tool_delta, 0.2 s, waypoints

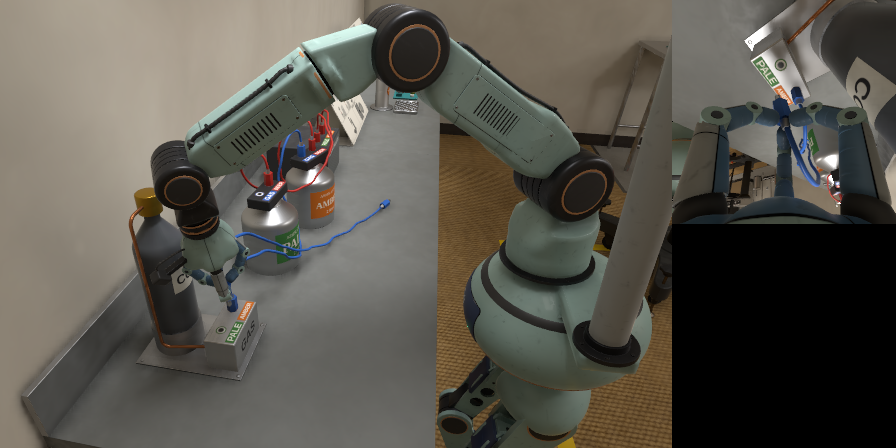R -192 528 637, 8 97 23, -34 -19 92, 13, tips 0 -14 132, 12 8 132, -12 8 132. Base. Camera 1516, 0 53 85, 100 -1 0

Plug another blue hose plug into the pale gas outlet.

R522490513494503501487t500507496i487493490m515494488 B500500500
